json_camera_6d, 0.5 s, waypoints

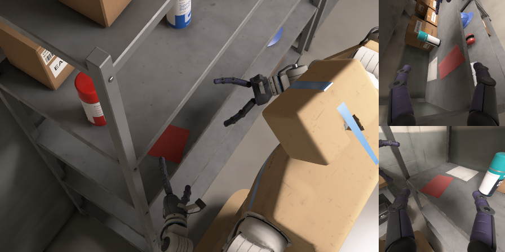R 102 -75 1665, -94 28 17, -18 -88 45, 126, tips 0 -74 146, 0 74 147. L -40 142 1564, -3 -72 69, 48 60 64, 126, tips 0 75 146, 0 -74 147. Camera 2578, 0 -40 -91
{"right": {"position": [0.102, -0.075, 1.665], "rotation": [-0.279, -0.392, -0.877, -0.180, -0.875, 0.449], "gripper": 0.126, "thumb": [0.000, -0.074, 0.146], "index": [0.000, 0.074, 0.147]}, "left": {"position": [-0.040, 0.142, 1.564], "rotation": [0.876, -0.350, -0.331, 0.481, 0.595, 0.644], "gripper": 0.126, "thumb": [0.000, 0.075, 0.146], "index": [0.000, -0.074, 0.147]}}

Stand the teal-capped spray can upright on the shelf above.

{"right": {"position": [0.106, -0.075, 1.673], "rotation": [-0.302, -0.432, -0.850, -0.143, -0.861, 0.488], "gripper": 0.126, "thumb": [0.000, -0.074, 0.146], "index": [0.000, 0.074, 0.147]}, "left": {"position": [-0.040, 0.142, 1.564], "rotation": [0.877, -0.349, -0.331, 0.480, 0.594, 0.645], "gripper": 0.126, "thumb": [0.000, 0.075, 0.146], "index": [0.000, -0.074, 0.147]}}
